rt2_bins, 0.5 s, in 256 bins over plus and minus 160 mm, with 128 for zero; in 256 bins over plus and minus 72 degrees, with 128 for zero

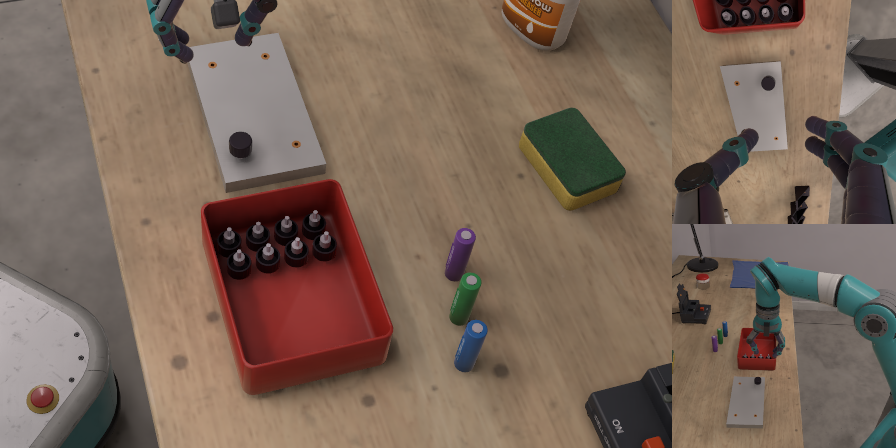R 164 -414 168, 0 1 -100, -69 73 1, 38, tips 0 -28 122, 10 24 123, -10 24 123. Camera -379 -769 832, 53 21 -82, 47 -88 8

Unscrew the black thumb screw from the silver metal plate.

0 133 111 73 128 128 158 175 128 132 128 128 130 128 128 130 128
